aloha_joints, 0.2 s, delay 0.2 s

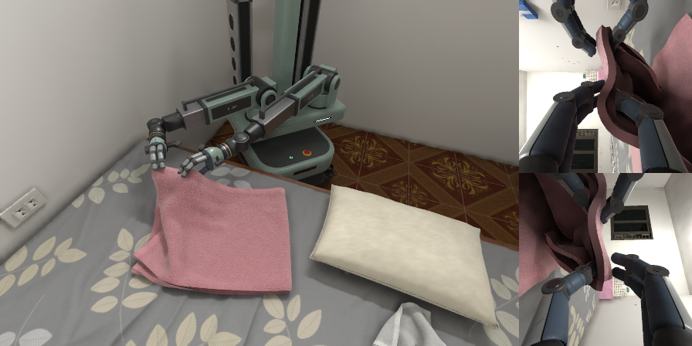R joints 79 89 73 90 -74 -93, 384 -677 147, 100 -9 0, 1 3 100, 15, tips 0 -16 146, 12 16 146, -12 16 146. L joints -62 89 198 94 -9 -96, 427 -604 140, 34 -94 -1, 3 2 -100, 0, tips 0 11 146, 12 -6 147, -12 -7 147. Torso joints 83. Camera 1068 -612 775, -63 28 -73, 39 92 1
[-1.074, 1.549, 0.198, 1.635, -0.150, -1.674, 0.00, 0.000, 0.011, 0.146, 0.012, -0.006, 0.147, -0.012, -0.007, 0.147, 1.385, 1.554, 0.073, 1.571, -1.297, -1.621, 0.12, 0.000, -0.016, 0.146, 0.012, 0.016, 0.146, -0.012, 0.016, 0.146, 0.083]

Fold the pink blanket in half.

[-1.074, 1.549, 0.198, 1.638, -0.150, -1.678, 0.00, 0.000, -0.019, 0.128, 0.012, 0.017, 0.135, -0.012, 0.016, 0.135, 1.384, 1.545, 0.073, 1.577, -1.295, -1.652, 0.04, 0.000, -0.011, 0.146, 0.012, 0.011, 0.146, -0.012, 0.012, 0.146, 0.083]
